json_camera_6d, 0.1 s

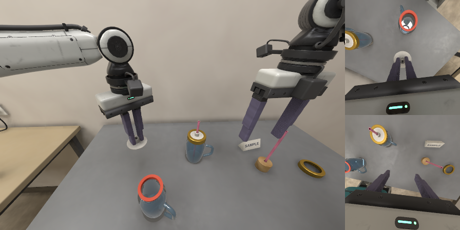R 243 52 315, -1 85 53, 99 -6 12, 90. L -118 76 376, 0 84 55, -72 38 -58, 17. Base. Camera 462, 0 -84 -54
{"right": {"position": [0.243, 0.052, 0.315], "rotation": [-0.131, -0.530, 0.838, 0.991, -0.060, 0.117], "gripper": 0.090}, "left": {"position": [-0.118, 0.076, 0.376], "rotation": [0.692, 0.396, -0.604, -0.722, 0.375, -0.581], "gripper": 0.017}, "base": [0.000, 0.000, 0.000]}

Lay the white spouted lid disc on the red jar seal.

{"right": {"position": [0.292, 0.044, 0.326], "rotation": [-0.008, -0.534, 0.845, 1.000, -0.005, 0.006], "gripper": 0.090}, "left": {"position": [-0.111, 0.083, 0.365], "rotation": [0.703, 0.387, -0.597, -0.711, 0.379, -0.593], "gripper": 0.014}, "base": [0.000, 0.000, 0.000]}
